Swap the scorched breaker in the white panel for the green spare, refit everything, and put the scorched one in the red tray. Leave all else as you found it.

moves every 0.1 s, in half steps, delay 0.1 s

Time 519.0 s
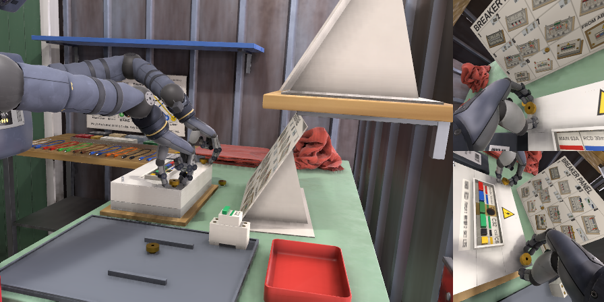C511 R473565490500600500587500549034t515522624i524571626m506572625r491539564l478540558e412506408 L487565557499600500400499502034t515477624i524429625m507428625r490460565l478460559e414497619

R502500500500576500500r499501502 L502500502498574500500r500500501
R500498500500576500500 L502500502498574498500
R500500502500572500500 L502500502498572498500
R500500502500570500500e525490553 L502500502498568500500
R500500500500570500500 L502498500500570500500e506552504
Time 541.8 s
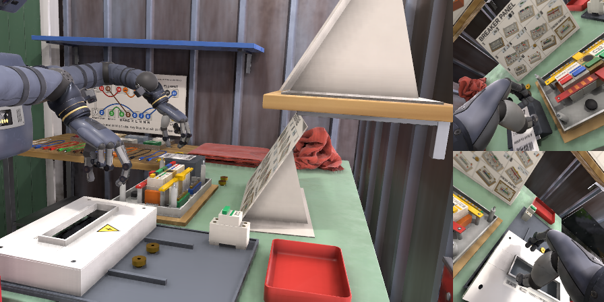C511 R441557467501600500597499478054t515512624i523582625m506581625r490541566l479539560e399508392 L462557570502600500402502522026t515474624i524433625m506433625r490460566l479461560e388503640

R526504609t500509500i500495500m500495500 L495504452
R526502609500500496500t500507500i500492500m500492500 L495502456
R526502607t500504500m500495500 L496502466
R524502597498500496500t500503500i500495500m500495500e554496597 L498502472500500498500
R518500573t500503500i500495500m500495500e534494574 L499502480e514490491
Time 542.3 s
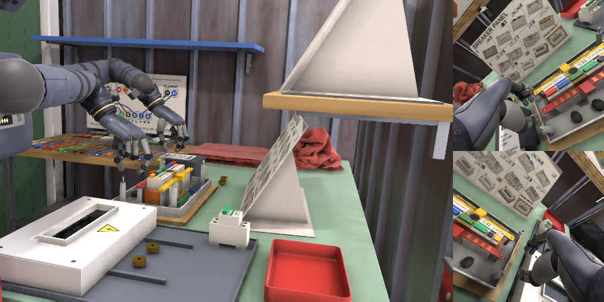C511 R448558497504600499598496478035t515521624i523572625m506572625r490541566l479539560e418508419 L462558559504600499402504522026t515474624i524433625m506433625r490460566l479461560e396501635

R511500547t500504500i500495500m500495500e519494547 L497500488
R505500522t500504500e509502521 L498498492
Rt500502500i500499500m500499500e502500504
Rt500508498i500496499m500496499r500500499l500500499
Rt500502500i500498500m500499500r499500500l501500500
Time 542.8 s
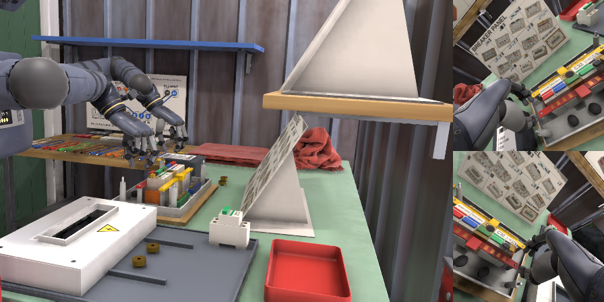C511 R449558501504600499597496478026t515526624i523567625m506567625r490541566l479539559e421507426 L461558557504600499403504522026t515474624i524433625m506433625r490460566l479461560e397499634

R500500502t500507499i500496499m500496499r500500499l500500499 L500500502
R500510500t500497501i500502501m500502501r500500501l500500501 L500510500
R500522498500498500500i500502500 L500522500
R500538498t500496501 L500538500
R500550498m500501500 L500550500500498500500
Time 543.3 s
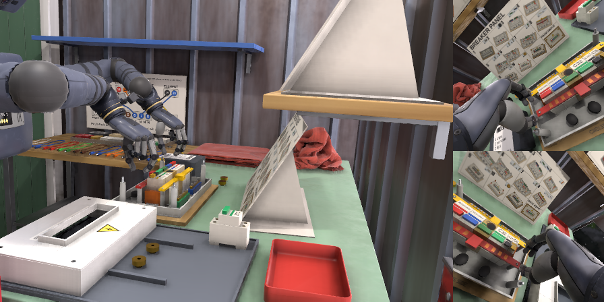C511 R449564501504600499598496479026t515526624i523567625m506567626r490541566l479539560e421510426 L461564558504600499402504522026t515474624i524433625m506433625r490460566l479461560e397501634

R500552500 L500552500
R500544500 L500544500
R500530500 L498528500
R500514500 L498514500e502500500
R498506500 L500506498e502496500
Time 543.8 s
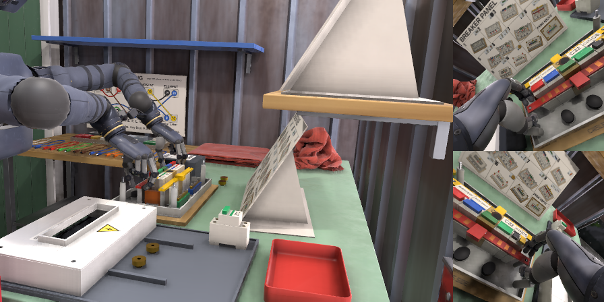C511 R449572501504600499598496479026t515526625i523567625m506568625r490541566l479539560e421516426 L461572558504600499402504521026t515474624i524433625m506433625r490460566l479461560e399505634

Le504496496
L500500500
Rt500506500i500497500m500496500 Lt500496500i500503500m500504500
Ri500496500m500495500 Li500504500m500505500
Rt500506500m500495500 Lt500496500i500504500m500505500
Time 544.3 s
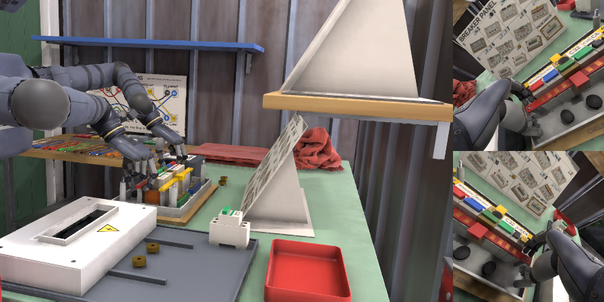C511 R449573501504600499598496479020t515530625i523565625m506565625r490541566l479539560e421516426 L461573558504600499402504521021t515471624i524435625m506436625r490460566l479461560e400504633

Rt500504500i500496500m500495500 Lt500496500i500504500m500505500
Rt500503500i500496500m500496500 Lt500496500i500504500m500501500
Rt500507498i500498500m500497499l500500499
Rt502518493i499493497m499492496r500500497l501500497 Lt500493498i499503499m500505498r500500499l500500499
Rt502525490i498490496m499489494 Lt502483494i498508497m500510496r500500497l500500497
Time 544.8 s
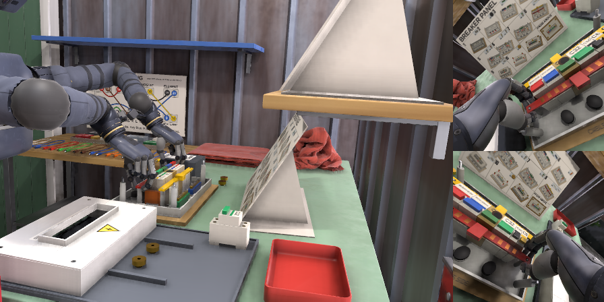C511 R449573501504600499598496479012t515534624i523561625m506561625r490541566l479539559e421516426 L461573558504600499402504521014t515467624i524438626m506438626r490460566l479461560e400504633

Rt502520492i499492497m500491495r500500497 Lt503476490i498513495m499514494l501500497
Ri499491497m500490495r500500497l501500497 Lt502478491r500500497
Rt502521492m500489496 Lt502478491i498513495m499514494r500500497l501499497
Ri499490497r500500497
Rr500500497l500500498 Lt502479492i498512496r500500497
